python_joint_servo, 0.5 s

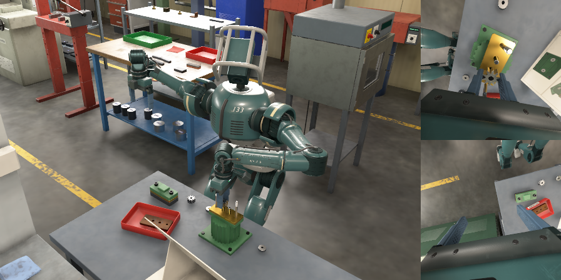R joints 149 71 -110 115 -57 115 -132, 308 -331 1165, 0 0 -100, 0 100 0, 110. L joints 99 55 -95 115 96 -90 -20, 408 218 961, 0 0 -100, 99 17 0, 33. Torso joints 363. Base. Camera 1287 913 1867, -66 -57 -50, -65 76 0
right.servo_j([2.606, 1.243, -1.917, 2.000, -0.988, 2.009, -2.310])
right.gripper.move(0.110)
left.servo_j([1.725, 0.952, -1.652, 2.013, 1.674, -1.575, -0.346])
left.gripper.move(0.033)
torso.move(0.363)
base.move(0.000, 0.000, 0.000)

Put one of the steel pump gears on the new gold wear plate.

left.servo_j([1.670, 0.952, -1.676, 2.019, 1.614, -1.527, -0.341])
left.gripper.move(0.000)
